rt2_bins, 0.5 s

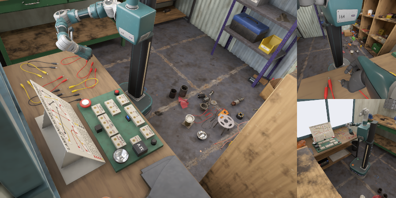R 319 -135 841, -40 -39 -83, -62 78 -6, 10, tips 15 29 124, 15 64 125, 6 44 75, -10 40 66, -21 39 60. Base. Camera 1071 848 1791, -58 -34 -74, -63 77 14

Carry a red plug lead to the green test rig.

0 127 127 96 126 134 141 229 128 128 128 128 128 128 128 128 128 128 128 128 128 128 128 128 128 128
